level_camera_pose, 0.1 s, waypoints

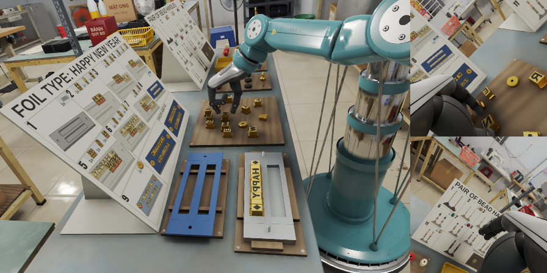R 78 60 954, 0 100 0, -92 0 38, 96, tips 15 -12 123, 21 106 124, 4 106 125. L 13 344 625, 0 100 0, 98 0 -19, 14, tips 15 -26 124, 15 -68 126, 7 -43 74. Base. Camera 379, -7 56 82, 99 13 0
R520515488500600500408500538096t500500500i500500500m500500500 L503586406500600500598500481014t500500500i500500500m500500500 B500500500

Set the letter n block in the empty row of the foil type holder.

L503587407500600500598500481014m499500500
